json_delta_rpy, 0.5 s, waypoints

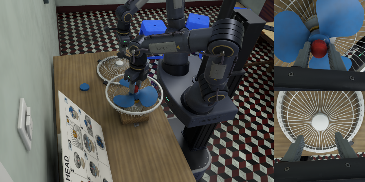R 357 -233 932, 1 0 -100, 1 -100 0, 59. L 374 94 969, -1 -1 -100, -82 -58 1, 33. Base. Camera 623 794 1678, -25 -67 -70, -96 27 9

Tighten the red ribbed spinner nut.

{"right": {"position": {"x": -0.1, "y": 0.0, "z": 0.1}}, "left": {"position": {"x": 0.2, "y": 0.6, "z": 0.5}, "rotation": {"roll": 0.1, "pitch": 0.0, "yaw": 0.0}, "grip": 0.23}}
